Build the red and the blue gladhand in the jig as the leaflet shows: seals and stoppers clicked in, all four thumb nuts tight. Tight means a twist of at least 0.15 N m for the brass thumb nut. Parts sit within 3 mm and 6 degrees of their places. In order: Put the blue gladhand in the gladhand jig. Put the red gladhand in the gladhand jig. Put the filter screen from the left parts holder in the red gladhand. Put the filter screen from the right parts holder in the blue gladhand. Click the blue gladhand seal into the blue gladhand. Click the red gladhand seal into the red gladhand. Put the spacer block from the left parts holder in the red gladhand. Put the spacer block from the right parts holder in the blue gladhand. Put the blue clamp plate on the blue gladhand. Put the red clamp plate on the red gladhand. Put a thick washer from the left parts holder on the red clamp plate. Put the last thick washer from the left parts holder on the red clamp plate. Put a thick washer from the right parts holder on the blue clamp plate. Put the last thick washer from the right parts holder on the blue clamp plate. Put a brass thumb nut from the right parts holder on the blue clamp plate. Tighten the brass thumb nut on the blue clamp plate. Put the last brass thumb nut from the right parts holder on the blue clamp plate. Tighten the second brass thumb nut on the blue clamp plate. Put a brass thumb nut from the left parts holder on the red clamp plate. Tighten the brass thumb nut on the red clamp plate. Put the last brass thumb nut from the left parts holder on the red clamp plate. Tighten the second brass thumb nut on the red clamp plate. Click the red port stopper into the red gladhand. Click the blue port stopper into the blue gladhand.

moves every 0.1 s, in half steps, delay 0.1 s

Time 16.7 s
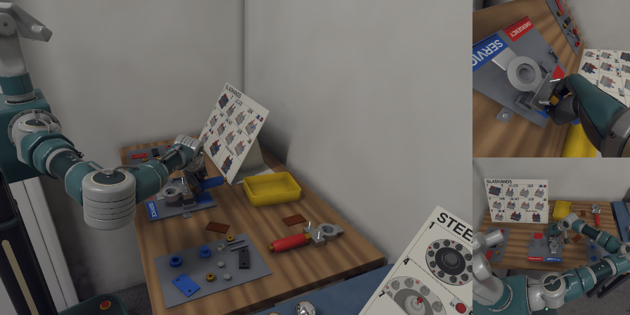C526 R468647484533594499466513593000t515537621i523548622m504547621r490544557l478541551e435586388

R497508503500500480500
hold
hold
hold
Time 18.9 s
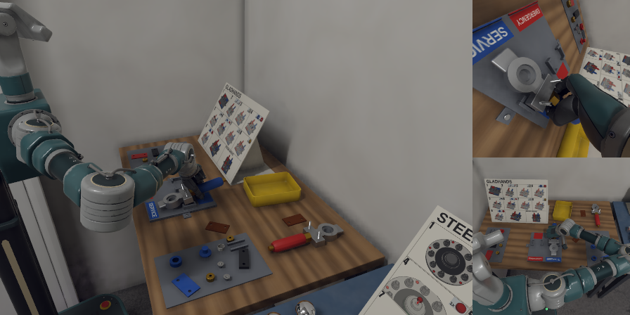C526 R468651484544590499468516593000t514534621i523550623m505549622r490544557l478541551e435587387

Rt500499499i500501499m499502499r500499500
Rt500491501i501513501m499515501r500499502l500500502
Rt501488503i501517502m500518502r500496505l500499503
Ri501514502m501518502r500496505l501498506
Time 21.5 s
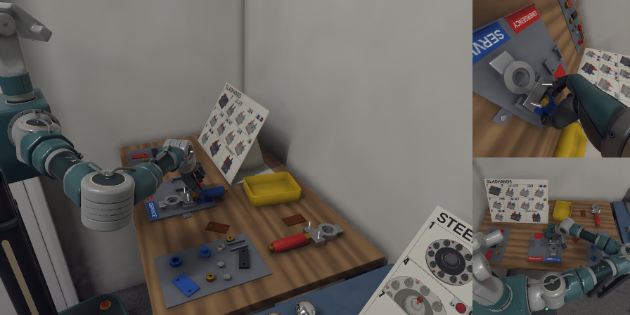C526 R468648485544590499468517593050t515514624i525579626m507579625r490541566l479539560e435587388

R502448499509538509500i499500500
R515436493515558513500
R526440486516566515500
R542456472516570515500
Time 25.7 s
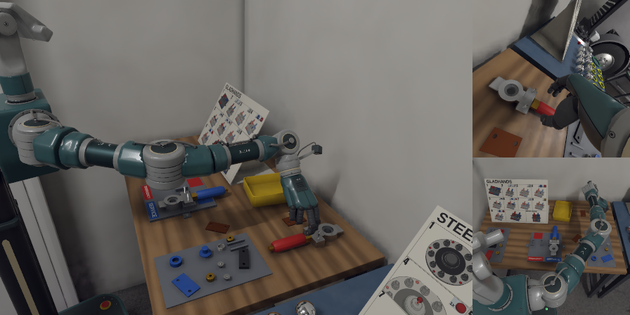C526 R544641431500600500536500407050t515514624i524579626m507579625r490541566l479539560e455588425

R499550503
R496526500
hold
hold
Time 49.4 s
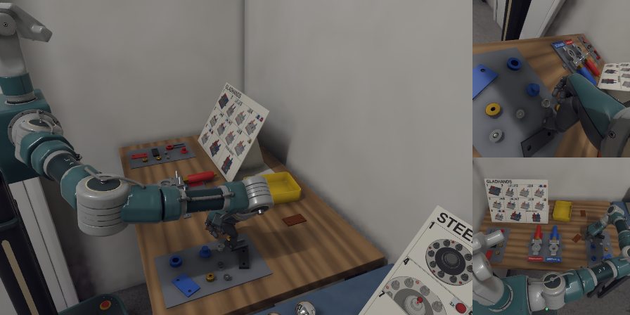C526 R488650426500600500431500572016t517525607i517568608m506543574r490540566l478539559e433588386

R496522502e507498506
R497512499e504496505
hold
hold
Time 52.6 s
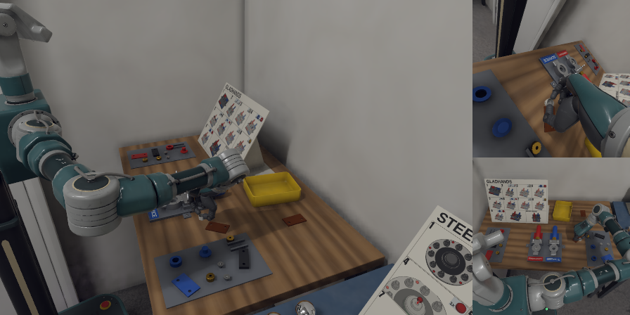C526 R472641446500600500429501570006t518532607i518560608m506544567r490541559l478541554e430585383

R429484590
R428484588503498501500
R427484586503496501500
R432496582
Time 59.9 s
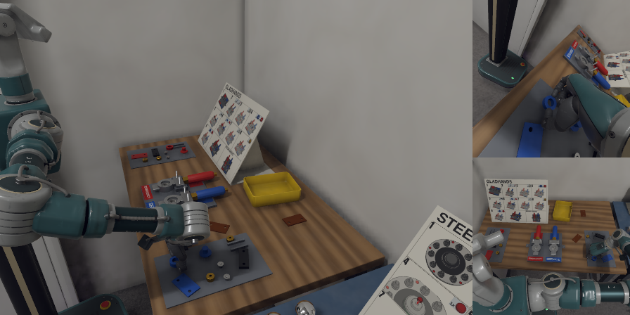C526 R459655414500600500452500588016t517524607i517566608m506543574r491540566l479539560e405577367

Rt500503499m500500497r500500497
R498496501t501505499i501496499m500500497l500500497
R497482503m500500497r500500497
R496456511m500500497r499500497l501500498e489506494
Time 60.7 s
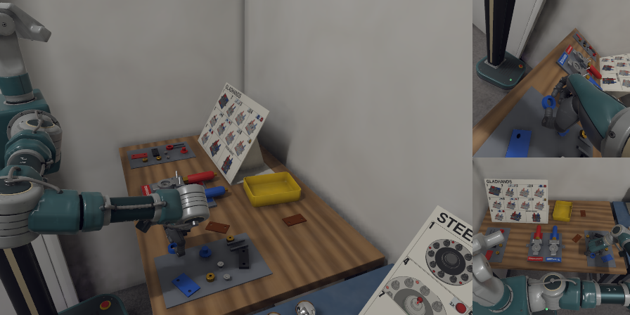C526 R457646420500600500452500588015t518525607i518566608m506543568r490540560l479540555e403577367

R480480609
R480484609m500500497l500500498
R480484609
R480484609m500501498r500501499l500501499
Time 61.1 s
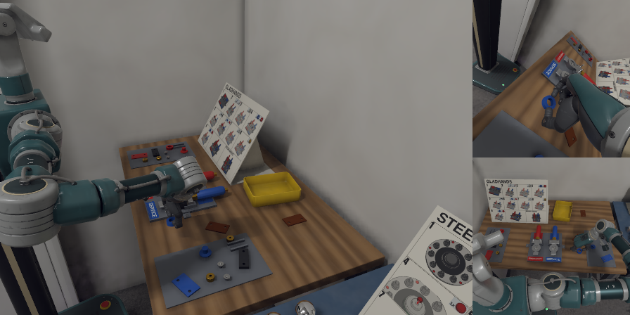C526 R454641441500600499452501588015t518525607i518566608m506543565r490541557l479540553e410579369

R477484608
R477482608
R479494602m500501500r499501499l500501499
R482516594
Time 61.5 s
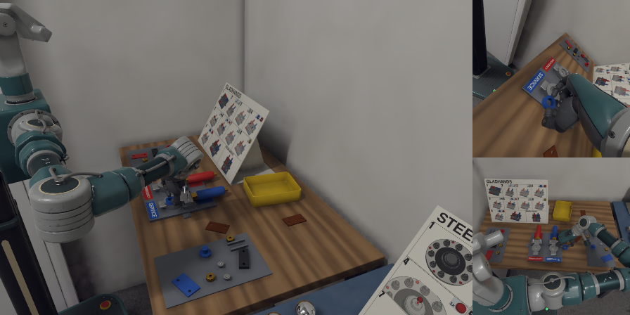C526 R450638462500600499452500588015t518525607i518566608m506544563r490542557l478541552e422582376

R483538569
R489546538
R494538511
R496520502
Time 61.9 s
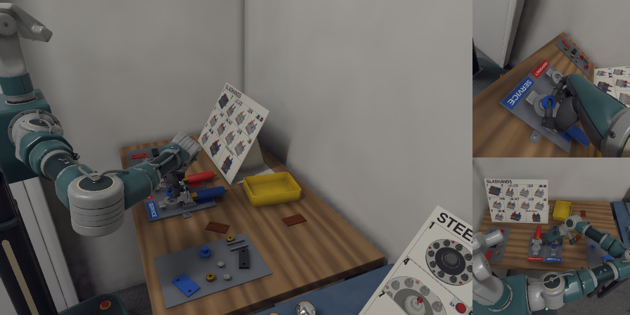C526 R447644477499600499452500588016t518525607i518566608m506545563r490543556l478542551e431587384

hold
hold
hold
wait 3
R500504500504500498500
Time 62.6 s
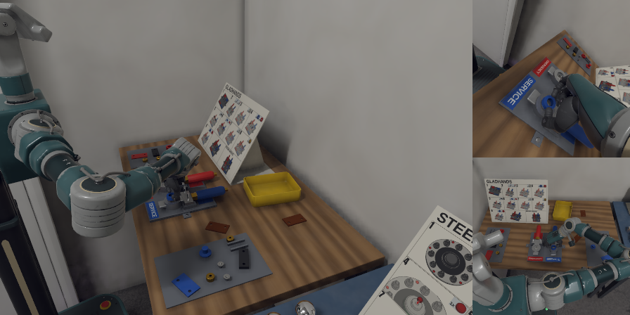C526 R447647477500600500452500588016t518525607i518566608m506545563r490543556l478542551e431587384

R502510499
R502514499504500498500
R498512501
R496510502
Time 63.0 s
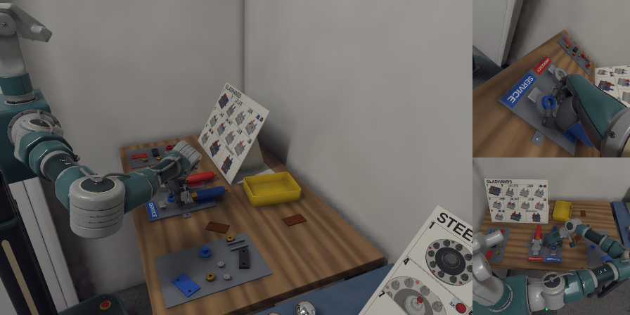C526 R448648477500600502452498588016t518525607i518566608m506545563r490543556l478542551e431587384

R496510502
R498506501
hold
Rt499504498i500494499
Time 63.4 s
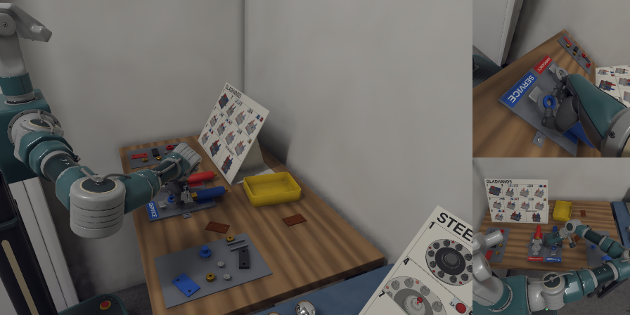C526 R448650477501600502452498588016t518525607i518566608m506545563r490543556l478542551e431588384

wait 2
Rt500502499i501497499
R498500501t501500500i501500500
R498496501t500499500i500501500
R496490502t500498500i500502500
R494468507499498498500t499497500i499503500e503490501
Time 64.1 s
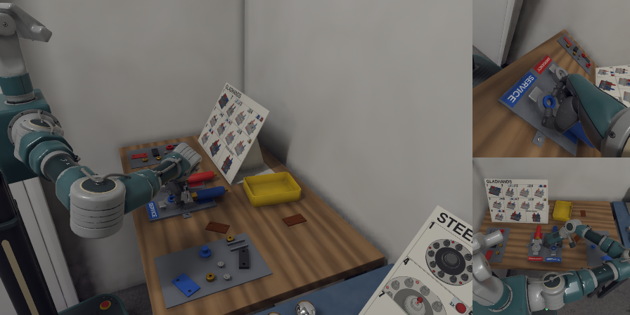C526 R448649477500600502452498588016t518525607i518567608m506545563r490543556l478542551e431588384

R493446519499494498500t499493500i499507500m500499505r500498503l500500502e511488510
R489444552500490500500t499495500m500499506r500498506l501498505
R483462583498488501500m500500506r500498506l501497505
R479482602498488501500m500500506r500500503l501498505
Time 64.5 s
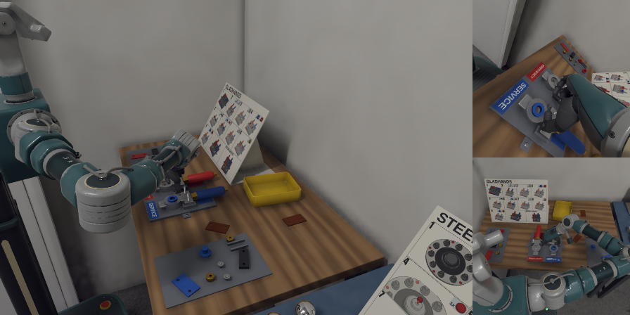C526 R446640483501600502448498585026t517519607i517574608m506544568r490541560l478541554e434587387

R478494609500488500500m500499505r500500502l500500503
R473500609500488500500m500499504r500500502l500500502e560514598
R475502608499490498500l500500502
R475502608499490498500r500500502
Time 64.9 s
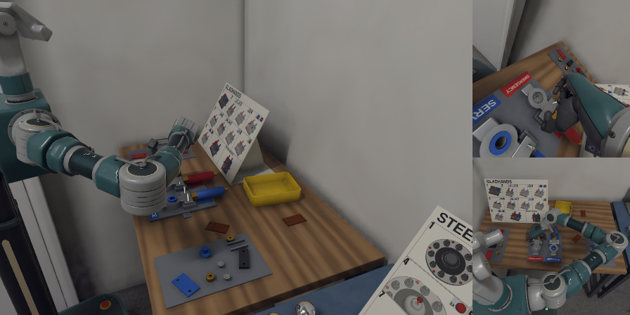C526 R442640505500600501441499581026t517519607i517574608m506543574r490540563l478539558e447591405

R475502608500490500500r500500502l501500501
R476502610502490499500e531508611
R478502609502490499500
R478502609502490499500
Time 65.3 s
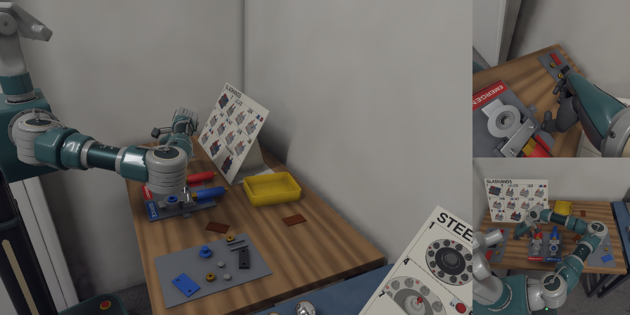C526 R438640530500600501435499576026t517519607i517574608m506543574r490540565l479539560e456593433

R477502608500490500500
R475502608499490498500e501502616
R475502608501488497500e493502613
R475502608502488499500e485502615
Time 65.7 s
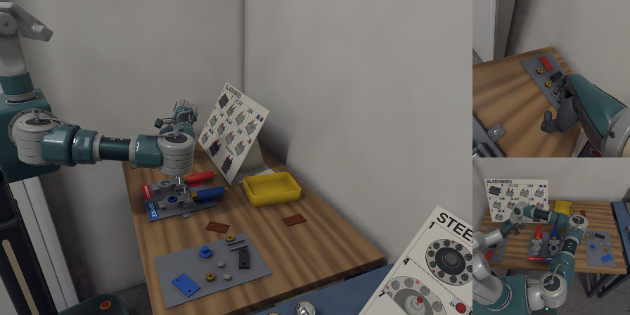C526 R434641549500600500430500571026t517519607i517574608m506543574r490540565l479539560e457594451

R477502608502490499500e476506615
R478502609500490500500e467502614
R477504608500490500500e458500619
R477512603499490498500
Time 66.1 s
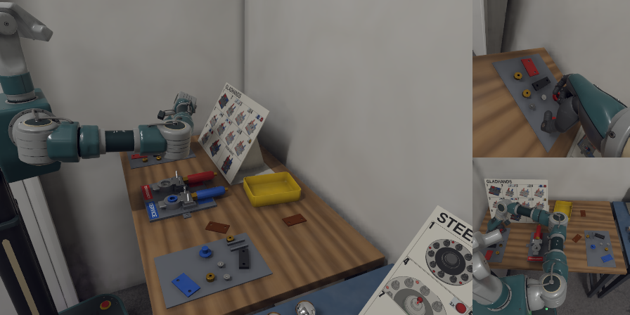C526 R429642573499600500424499565026t517519607i517574608m506543574r490540565l479539560e450594480

R479522593501490497500
R485534562502490499500
R492540530502492499500
R498530505
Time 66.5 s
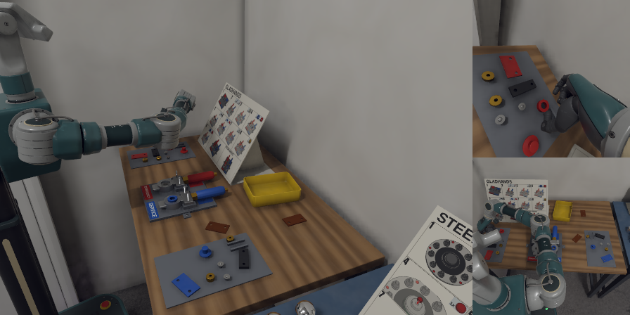C526 R427647587499600499420500560026t517519607i517574608m506543574r490540565l479539560e442596494

hold
hold
hold
hold
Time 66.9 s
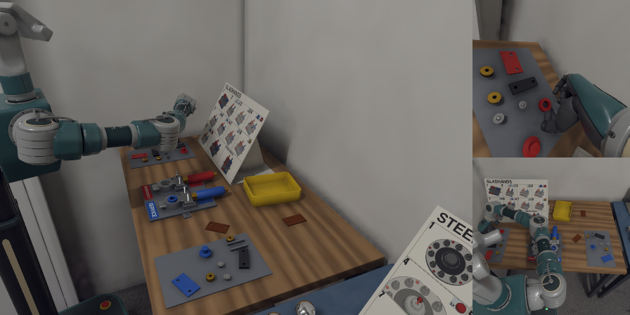C526 R427650587500600500420500559026t517519607i517574608m506543574r490540565l479539560e441598495

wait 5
R499500498
hold
hold
hold
R497514499
R496528500
R496532500
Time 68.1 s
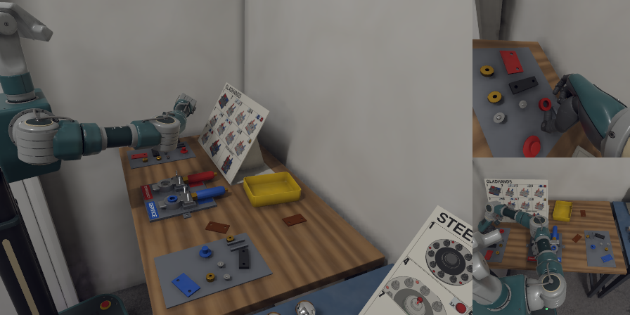C526 R427651587500600500420500559026t517519607i517574608m506543574r490540565l479539560e440600495

R497524499
R497514499
hold
hold
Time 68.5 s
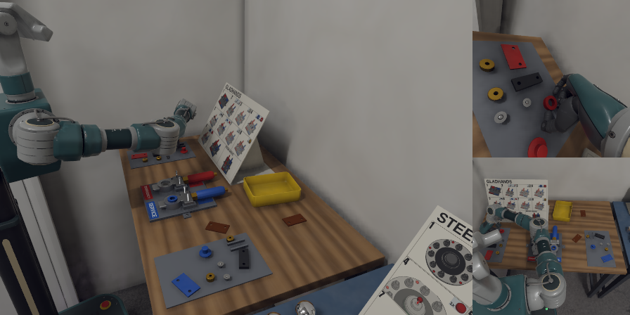C526 R427656587500600500420500559026t517519607i517574608m506543574r490540565l479539560e440601495

hold
Rt500505500i500495500
hold
Ri500495500
Ri501495500
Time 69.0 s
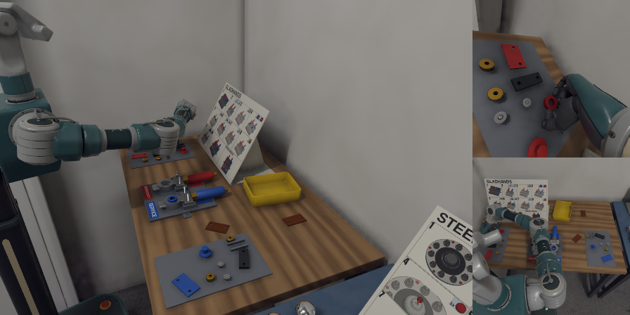C526 R427656587500600500420500559019t517523607i517570608m506543574r490540565l479539560e440601495

Ri501495500
Rt501503500i501495500
Rt501504500
Rt500501499i500498499
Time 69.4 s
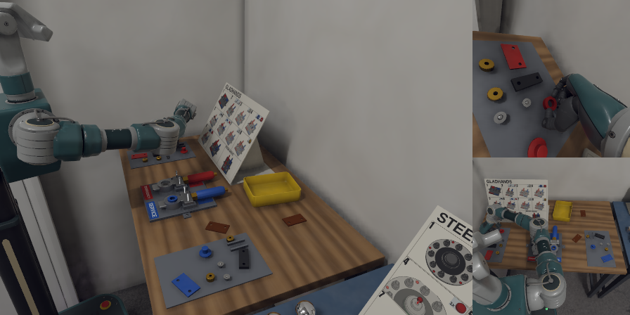C526 R427656587500600500420500559016t517524607i518566609m506543574r490540565l479539560e440601495

Rt500503498i500496497m500500497r500500498l500500498
Rr500500497
Rt500505498i501494497m500500497l501500497
R497496499i501493497m500500497r500500497
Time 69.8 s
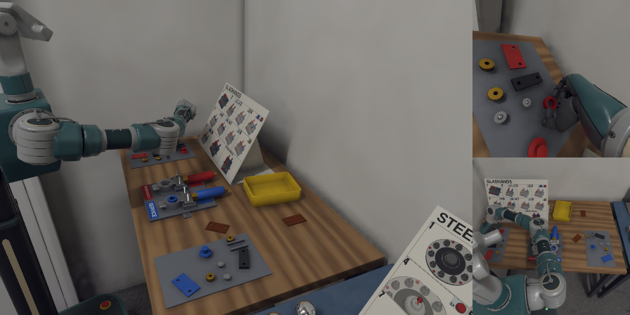C526 R427656587500600500420500559015t517525607i517567608m506543571r490540563l479539557e440601495

R498482496i501493498m500500497r500500497l501501498
R498456490m500500497l500500498e513474494
R501442469m500500497r500501497l500500498e529466471
R505444438
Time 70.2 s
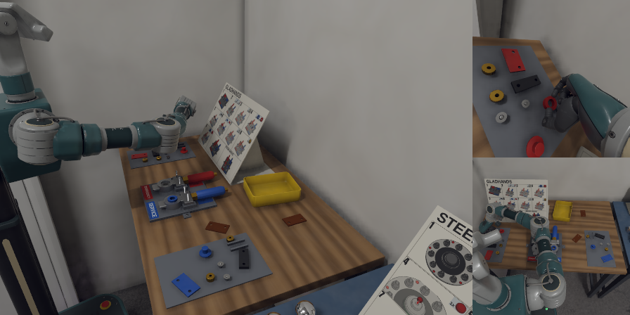C526 R427650586500600500419500559015t517525607i517566609m507544568r490540560l479540555e441599494

R509460410m500500497r500501497l500501498
R512472397
R512484393
R510490392m500501498r500501499l500501498e534496396
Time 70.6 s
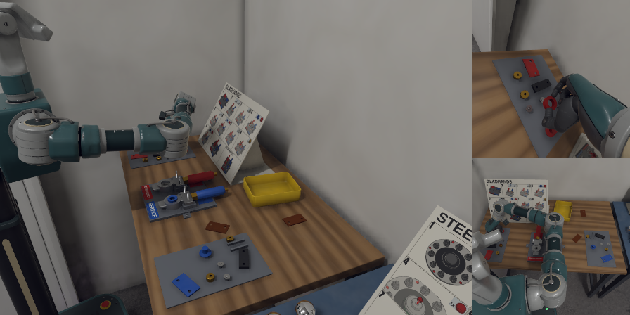C526 R429643568500600501420500559015t517525607i517566609m507544565r490541557l478541553e451595478

R510490392e527494395
R510488392e519494394
R510490392r500501499e512496397
R510490392
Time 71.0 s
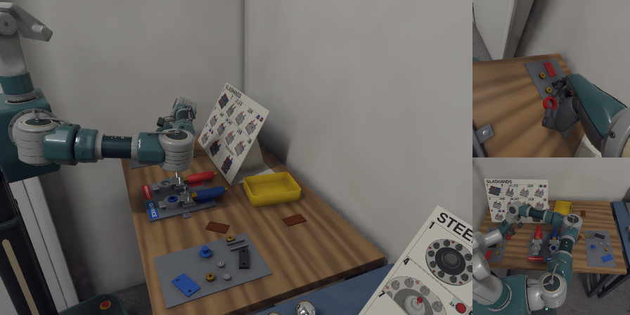C526 R432640546501600501420500559016t517525607i517566609m507545563r490542557l478541551e456594457

R511488394
R511488394
R511488394
R510490392e479490397
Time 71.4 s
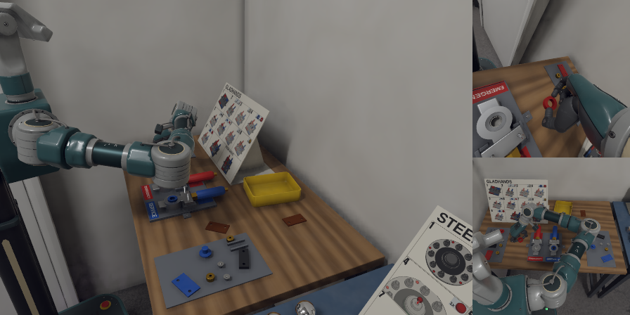C526 R434638525501600501420500559016t517525607i517566609m507545563r490543556l478541551e457594436

R509502399e474490400
R509522410e471498412
R505542434e474506435
R502548466
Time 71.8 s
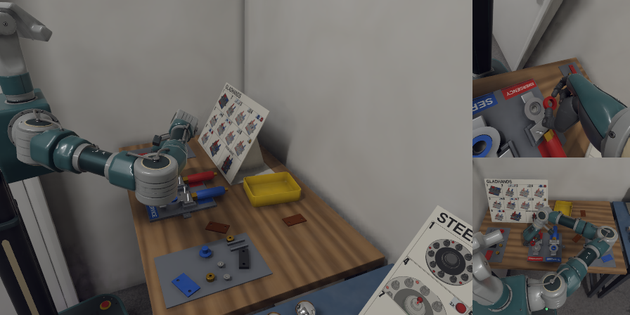C526 R436640505501600501420500559016t517525607i517566609m507545563r490543556l478541551e452592416

R499538489
R498520501
R498504501
R498498501500500500500
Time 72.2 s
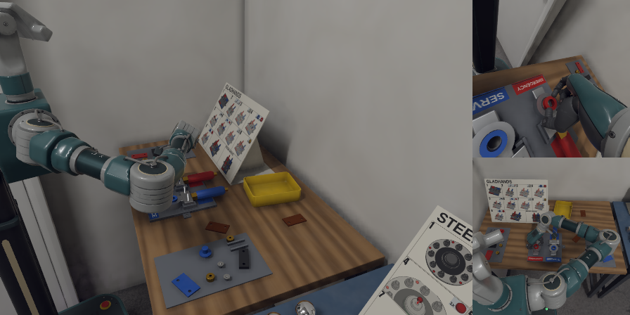C526 R437647503500600500419500559016t517525607i517566609m507545563r490543556l478541551e450594412

R497498499t499504498i501492496
hold
hold
hold
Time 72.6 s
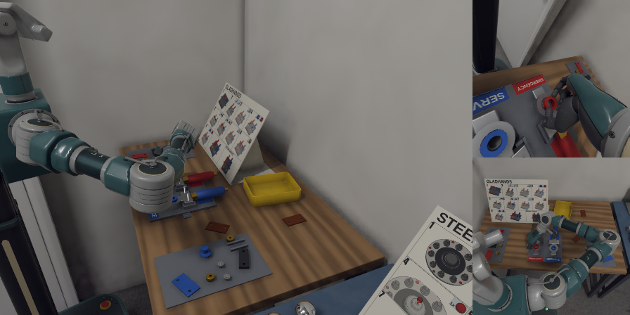C526 R437646502500600500419500559016t517525607i517566608m507545563r490543556l478541551e450594412

hold
hold
R496500502
hold
hold
R496498502
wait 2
R497506503492500502500
R497514503486500502500
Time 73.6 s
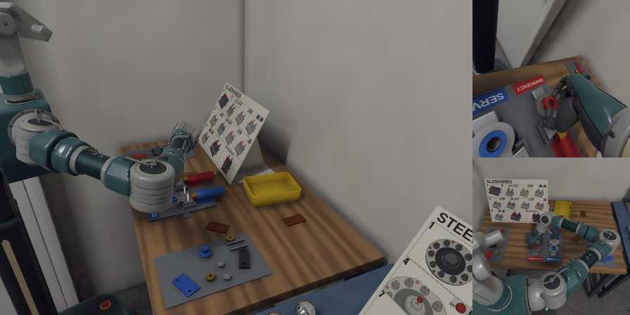C526 R437646503500600500420500559016t517525607i517566608m507545563r490543556l478541551e450594412

R497516503487500501500
R498512501
R497510499
R497510499
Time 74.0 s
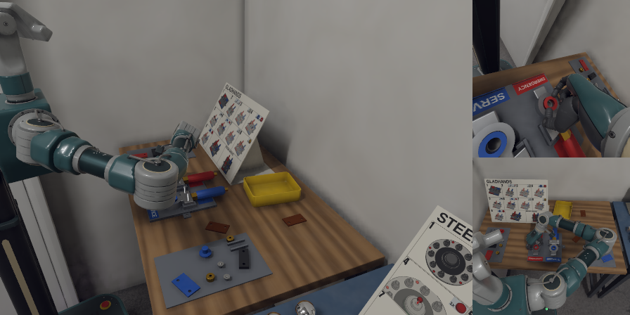C526 R436649503499600493420503559016t517525607i517566608m507545563r490543556l478541551e451595415

hold
hold
hold
hold
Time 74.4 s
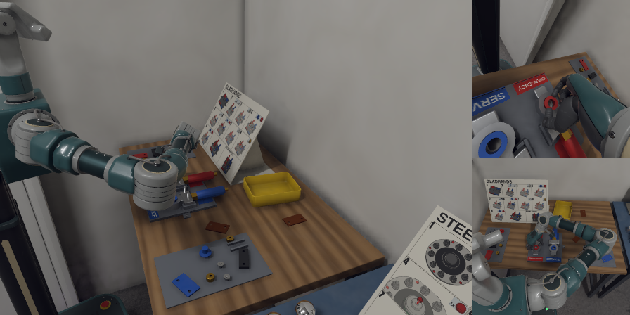C526 R436649503499600493420503559016t517525607i517566607m507545563r490543556l478541551e451595415

R496508502
R496510502
hold
Ri501493499
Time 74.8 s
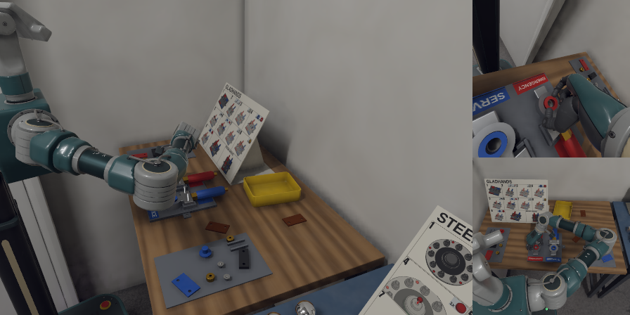C526 R436650503499600493420503559016t517525607i517566607m507545563r490543556l478541551e451595415

hold
hold
R496510500
R496512500
hold
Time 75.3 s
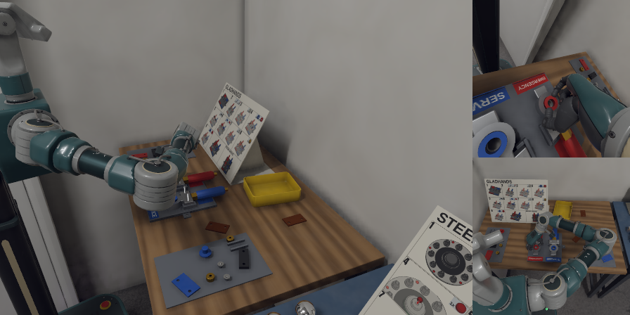C526 R437650503499600493420503559016t517525607i517566608m507545563r490543556l478541551e451595415

hold
hold
R496512500
R496514500
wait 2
R496506500
R496498500
R496492500
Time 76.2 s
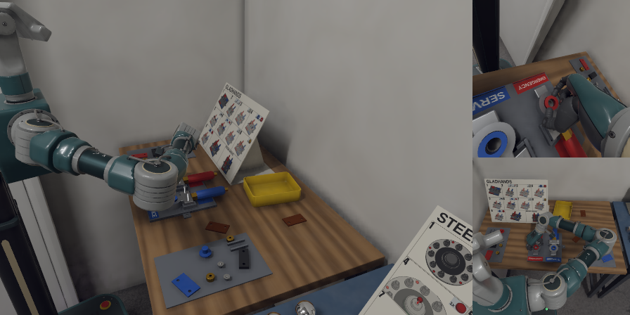C526 R437650503499600493420503559016t517525606i517567609m507545563r490543556l478541551e451596415

R496488500
R496488500
hold
hold
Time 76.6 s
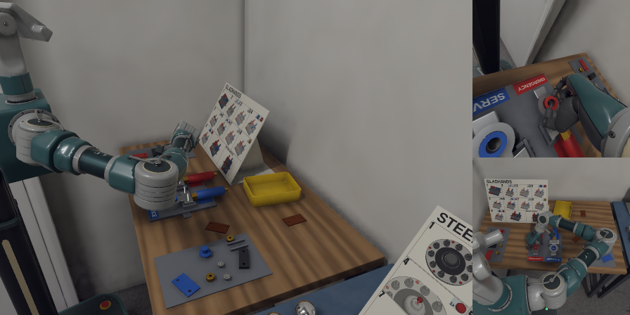C526 R436648503499600493419503559016t517525607i517567609m507545563r490543556l478541551e451595415

hold
hold
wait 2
R499500503486500502500t499504498i502492496
R500502504472500502500
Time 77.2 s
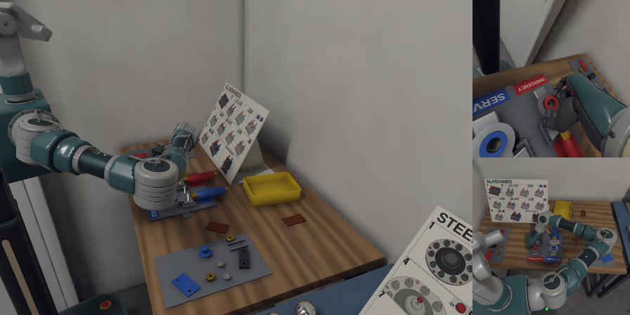C526 R436648503499600493420503559016t517525607i517567609m507545563r490543556l478541551e451595415

R499504507466500503500
R498504505470500503500
R498506501481500502500
R497510499
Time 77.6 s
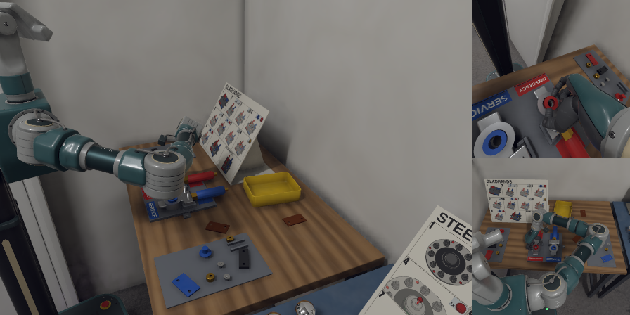C526 R437649503496596472419514557016t516525607i518567609m507545563r490543556l478541551e454595425

R497512497
R497510499
hold
hold
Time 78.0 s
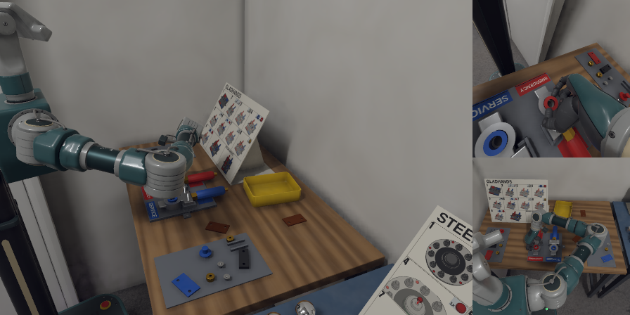C526 R436650503496596471419514557016t517524608i518566607m507545563r490543556l478541551e455595426

hold
R497510499
hold
R499510498
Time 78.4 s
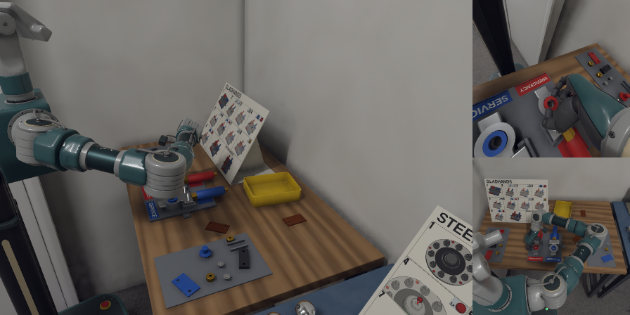C526 R436650503496596471419514557016t517524608i519565607m507545563r490543556l478541551e455595426

Ri500494500
R499510498
hold
hold
